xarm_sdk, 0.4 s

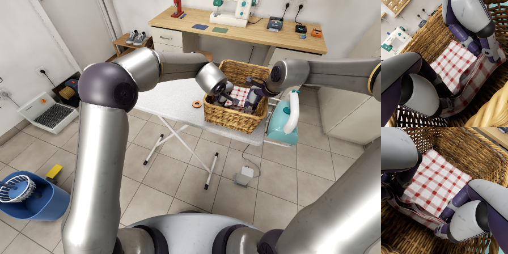R 512 -246 944, -16 21 -96, 95 -24 -21, 1, tips 17 40 138, 23 58 139, 6 56 140, -12 53 134. L 551 -143 946, 12 1 -99, -82 56 -10, 0, tips 16 -39 138, 23 -55 138, 6 -56 139, -12 -53 134. Camera 44 0 1436, 61 0 -79, -1 -100 0
right.set_servo_cartesian([512.3, -246.3, 944.3, -167.5, -9.2, 73.9])
right.set_gripper_position(6)
right.move_thumb(16.7, 40.0, 138.4)
right.move_index(23.0, 58.0, 138.6)
right.move_middle(5.5, 56.3, 139.5)
right.move_ring(-11.9, 52.7, 133.7)
left.set_servo_cartesian([551.1, -143.3, 945.9, -174.4, 4.5, -123.7])
left.set_gripper_position(0)
left.move_thumb(16.3, -39.0, 137.8)
left.move_index(22.7, -54.9, 138.1)
left.move_middle(5.5, -55.6, 139.3)
left.move_ring(-11.9, -52.9, 133.8)

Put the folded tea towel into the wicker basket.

right.set_servo_cartesian([512.1, -246.5, 944.6, -167.5, -9.2, 73.9])
right.set_gripper_position(227)
right.move_thumb(16.9, 28.1, 136.7)
right.move_index(25.2, 77.2, 138.7)
right.move_middle(5.5, 72.9, 137.7)
right.move_ring(-14.0, 71.9, 134.0)
left.set_servo_cartesian([551.0, -143.1, 945.8, -174.4, 4.6, -123.7])
left.set_gripper_position(218)
left.move_thumb(16.5, -28.3, 137.0)
left.move_index(24.9, -74.5, 138.2)
left.move_middle(5.5, -73.4, 137.4)
left.move_ring(-14.0, -72.0, 134.0)
